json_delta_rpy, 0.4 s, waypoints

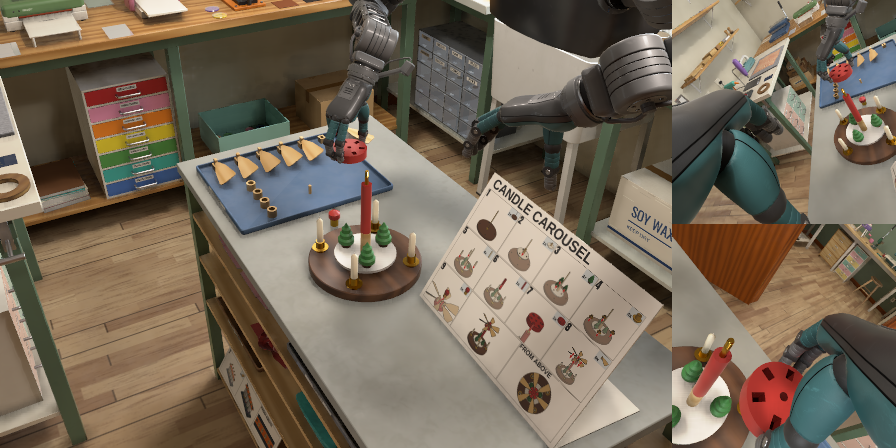R 408 -124 257, 0 0 -100, 92 40 0, 68, tips 15 5 125, 24 88 125, 6 88 125, -10 43 56. L 400 344 461, 7 -16 -98, -40 90 -18, 96, tips 15 12 123, 21 -106 124, 4 -106 125, -13 -107 122. Base. Camera 1013 968 956, -38 -72 -58, -88 47 -1

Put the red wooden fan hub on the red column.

{"right": {"position": {"x": 3.7, "y": 72.3, "z": 22.6}, "rotation": {"roll": -0.1, "pitch": 0.0, "yaw": 7.2}, "grip": 0.55, "thumb": {"thumb_x": 0.2, "thumb_y": 13.8, "thumb_z": -0.7}, "index": {"index_x": -0.8, "index_y": -6.8, "index_z": 0.0}, "middle": {"middle_x": 0.3, "middle_y": -7.0, "middle_z": -1.3}, "ring": {"ring_x": 0.0, "ring_y": 0.0, "ring_z": -0.1}}, "left": {"position": {"x": 0.0, "y": 0.0, "z": 0.1}}, "base": {"forward": -0.2, "left": 0.0, "turn_left": 0.0}}
